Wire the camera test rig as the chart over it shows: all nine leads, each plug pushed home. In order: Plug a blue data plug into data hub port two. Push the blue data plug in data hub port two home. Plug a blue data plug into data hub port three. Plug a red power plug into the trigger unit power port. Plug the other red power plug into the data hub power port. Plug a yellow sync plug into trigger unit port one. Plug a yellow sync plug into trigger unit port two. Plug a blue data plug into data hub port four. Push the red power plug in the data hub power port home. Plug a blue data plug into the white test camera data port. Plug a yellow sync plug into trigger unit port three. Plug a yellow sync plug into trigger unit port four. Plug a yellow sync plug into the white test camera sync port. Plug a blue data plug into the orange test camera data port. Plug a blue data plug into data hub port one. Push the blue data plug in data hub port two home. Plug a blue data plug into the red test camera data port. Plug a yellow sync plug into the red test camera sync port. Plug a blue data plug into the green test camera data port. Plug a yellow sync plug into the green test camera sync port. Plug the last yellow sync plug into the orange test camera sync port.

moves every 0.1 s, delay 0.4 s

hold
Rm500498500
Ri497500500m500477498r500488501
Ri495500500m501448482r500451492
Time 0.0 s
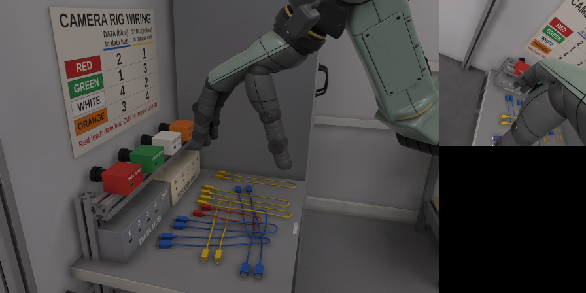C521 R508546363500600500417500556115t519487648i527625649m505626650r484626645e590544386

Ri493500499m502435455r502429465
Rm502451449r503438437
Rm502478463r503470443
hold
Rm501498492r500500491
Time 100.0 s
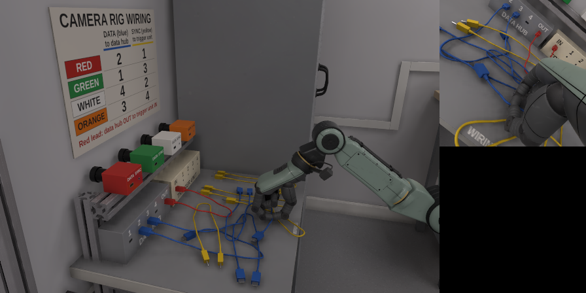C521 R534629444499600495401500514000t522550628i526561629m508554576r487552567e639615436

R509498495500486500500
R508504497500488500500
R506508499499492499500
R504512501499495499500
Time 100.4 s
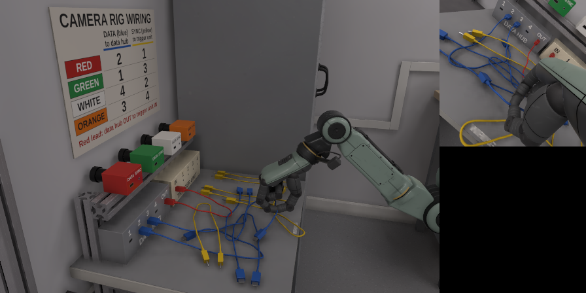C521 R537621442499600495400500508000t522550628i526561629m508554576r487552567e637615436

R503514502
R502515503
R502515503
R501510502
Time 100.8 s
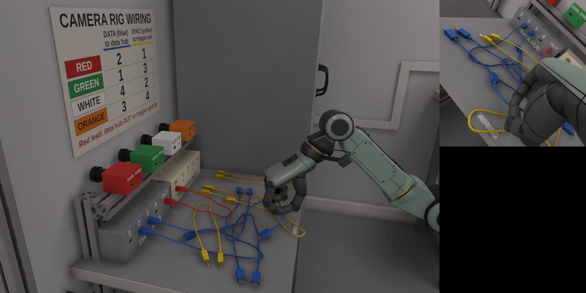C521 R541622441500600495400500491000t522550628i526561629m508554576r487552567e639615437

hold
hold
hold
hold
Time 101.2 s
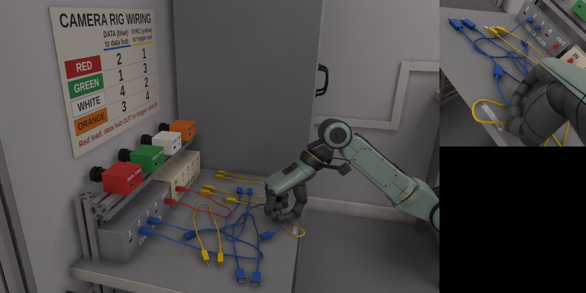C521 R542629442501600494401500489000t522550628i526561629m508554576r487552567e643616436

hold
Rt504519487i504483488m500500501r500499501
Rt502506495i501495495m500499506r500498505
Rt501490501i499510500m500499510r500499506
Rt501485502i498516502m500499507r500497509
Rt501483503i498517503r500498508
Rt500490501m500500503
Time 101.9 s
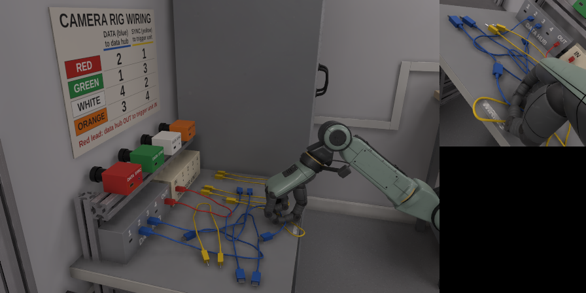C521 R542630442501600494401500489000t522550628i526562629m508554576r487551568e644616436

Ri499503500m500500505
Ri500499500
hold
R500499500
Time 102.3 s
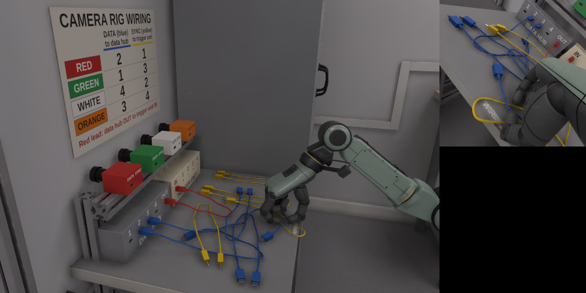C521 R542630442501600494401500489010t523536629i524578631m508553584r487548578e644616436

R500496500t499500500
R500492500t500501500
R499486502500502500500
R497478505501504501500t500501500
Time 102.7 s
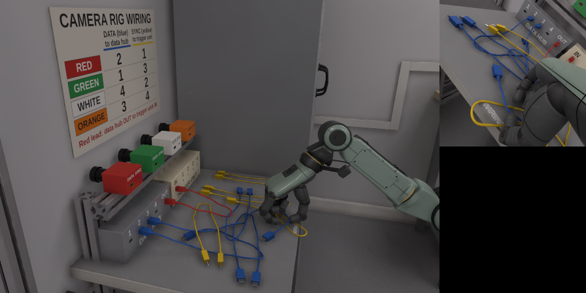C521 R542630442501600494401500489012t523534629i524578631m508552589r487548579e644616436

R493471511501510502500
R489465518501517503500
R485466525501523505500
R481472530502527506500
